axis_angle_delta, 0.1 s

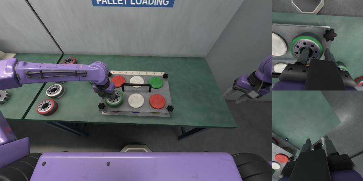R 371 -470 194, 0 0 -100, -56 -83 0, 48. L 418 159 113, 0 1 -100, 17 98 1, 53. Base. Head 0 57. Camera 120 0 646, 54 0 -84, 0 -100 0

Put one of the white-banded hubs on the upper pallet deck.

right position: 0.0 0.0 0.0
left position: 0.0 0.4 3.5; rotation: -0.24 0.00 0.97 2.1
base: 0.0 0.0 0.0
